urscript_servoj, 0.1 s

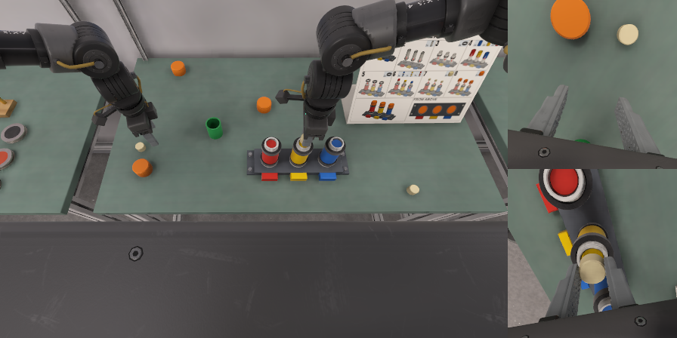R joints 95 20 -114 111 -67 -4 -86, 457 -146 166, 0 0 -100, 100 -8 0, 28. L joints 89 39 -116 98 -64 -5 77, 502 310 113, 0 0 -100, 95 32 0, 56. Torso joints 921. Base. Camera 110 0 714, 41 0 -91, 0 -100 0
servoj([1.6504, 0.3414, -1.9920, 1.9356, -1.1756, -0.0676, -1.4927]) # right
rq_move(190) # right
servoj([1.5465, 0.6852, -2.0262, 1.7188, -1.1095, -0.0874, 1.3441]) # left
rq_move(126) # left
set_torso([0.921])
set_base([0.000, 0.000, 0.0000])

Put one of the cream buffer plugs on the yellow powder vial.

servoj([1.6429, 0.3401, -1.9962, 1.9288, -1.1711, -0.0741, -1.4983]) # right
rq_move(255) # right
servoj([1.5021, 0.7453, -2.0138, 1.6380, -1.0879, -0.0836, 1.3847]) # left
set_torso([0.925])
